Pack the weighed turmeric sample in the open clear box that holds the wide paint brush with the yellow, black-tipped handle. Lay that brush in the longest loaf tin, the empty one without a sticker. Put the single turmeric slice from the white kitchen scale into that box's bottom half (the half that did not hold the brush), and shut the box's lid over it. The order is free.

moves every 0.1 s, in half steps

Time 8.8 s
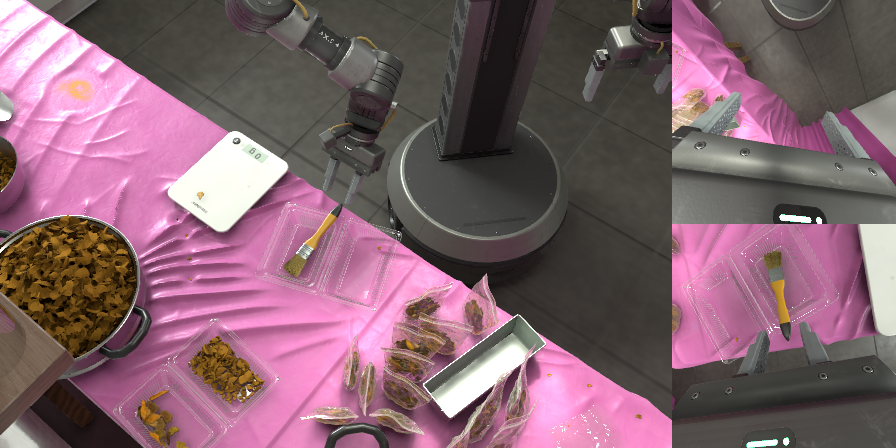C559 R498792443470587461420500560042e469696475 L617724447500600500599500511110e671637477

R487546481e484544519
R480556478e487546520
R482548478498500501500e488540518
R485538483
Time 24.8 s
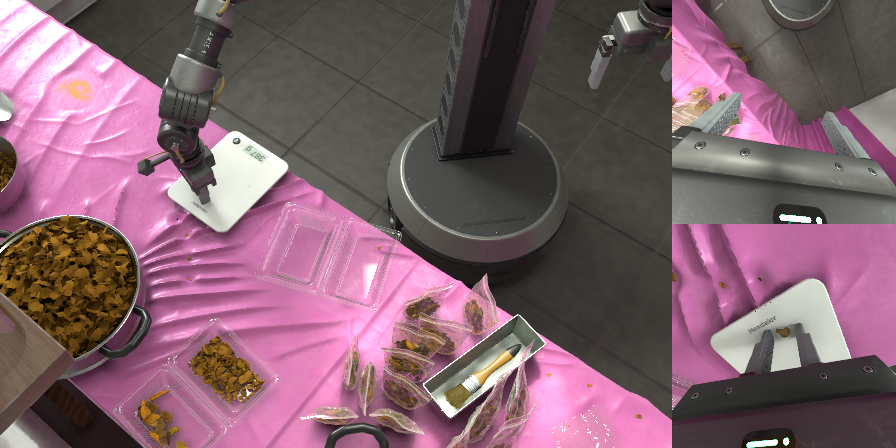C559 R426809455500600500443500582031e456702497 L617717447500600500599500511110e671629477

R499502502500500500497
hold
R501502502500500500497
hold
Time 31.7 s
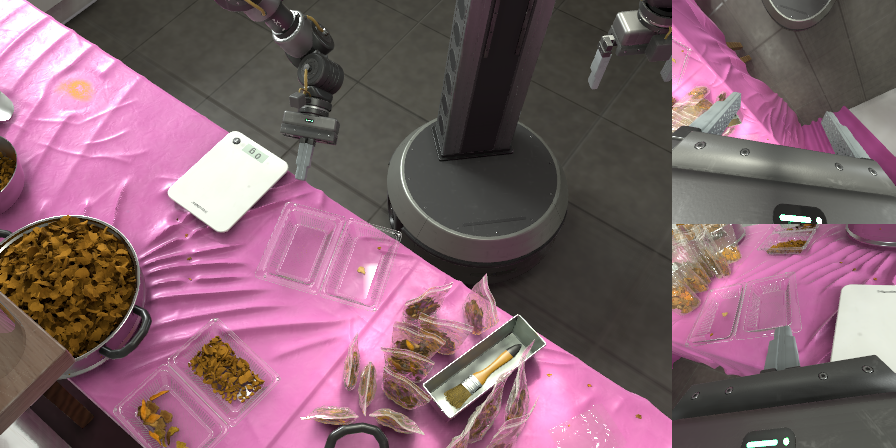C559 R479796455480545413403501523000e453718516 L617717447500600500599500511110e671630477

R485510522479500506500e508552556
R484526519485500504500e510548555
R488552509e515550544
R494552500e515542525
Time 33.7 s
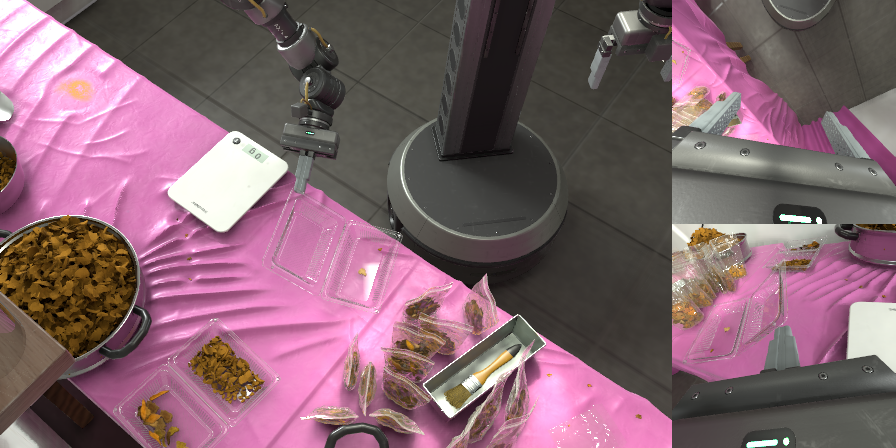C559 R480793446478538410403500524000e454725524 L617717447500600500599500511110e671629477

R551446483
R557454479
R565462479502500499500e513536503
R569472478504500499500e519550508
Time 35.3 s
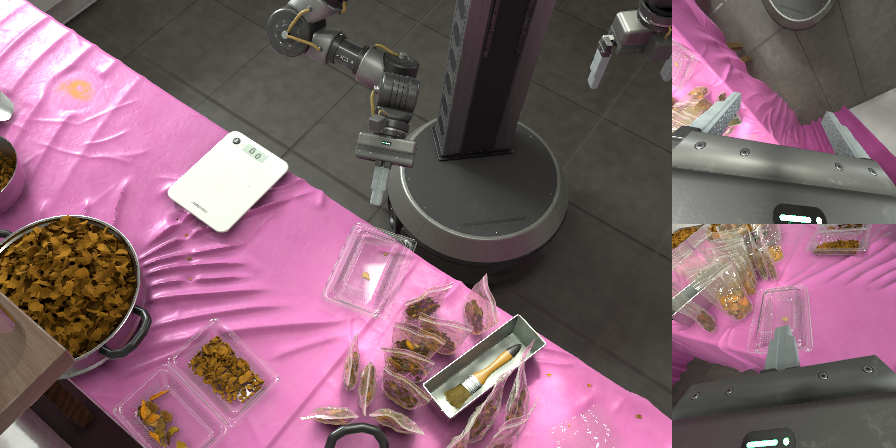C559 R516787434479550416403500524000e478760526 L617717447500600500599500511110e671629477

R461480541500500500540e453462543
R448474553500500500540e437444552
R446476553500500500540e438432541
R447476551500500500538e438424533
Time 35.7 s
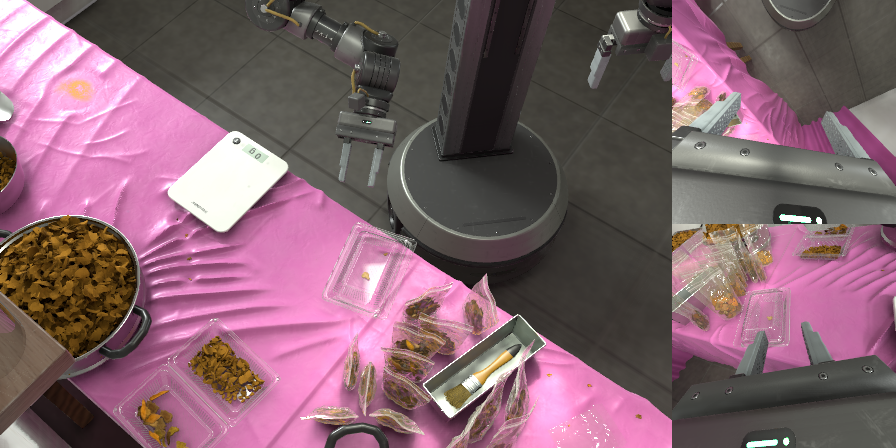C559 R506782445479550416403500524054e468749534 L617717447500600500599500511110e671629477

R452478546e447426536
R471484530e470454526
Re489484513
hold
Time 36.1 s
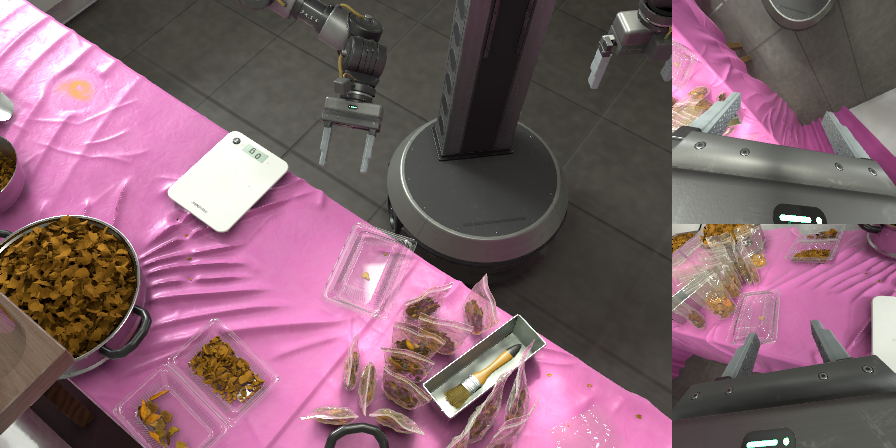C559 R501780450480550416403500524070e460739539 L617717447500600500599500511110e671629477

hold
hold
hold
hold
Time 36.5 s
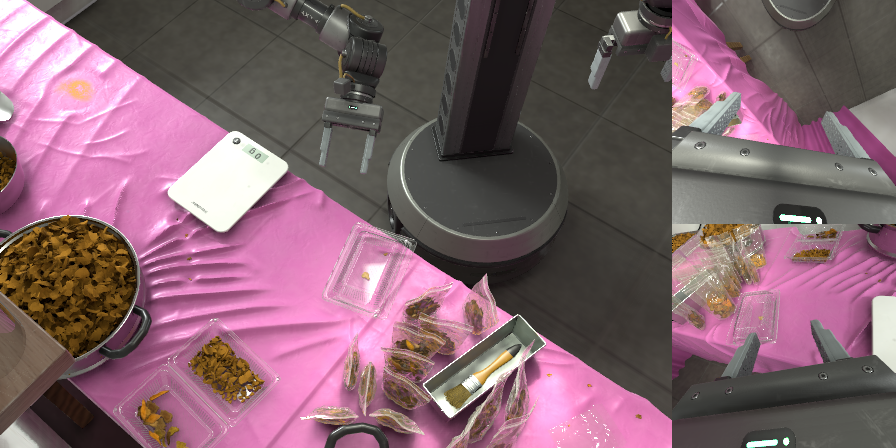C559 R501780450479550416403500524070e461740539 L617717447500600500599500511110e671629477

hold
hold
hold
hold
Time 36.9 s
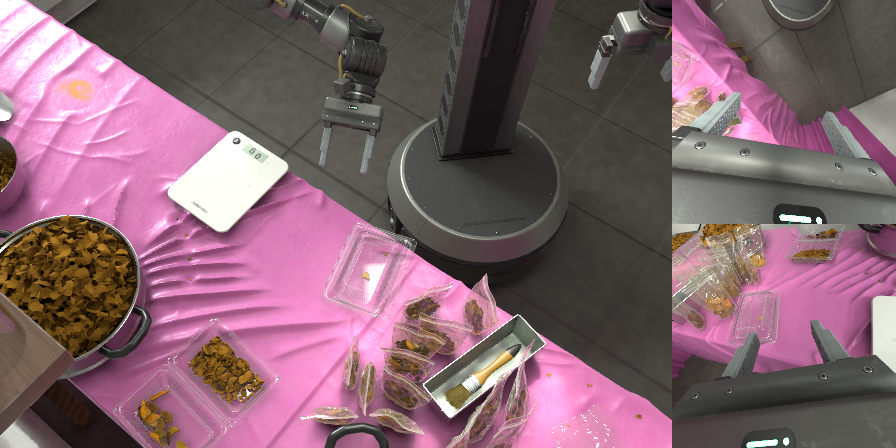C559 R501780450479550416403500524070e461740539 L617717447500600500599500511110e671629477

done
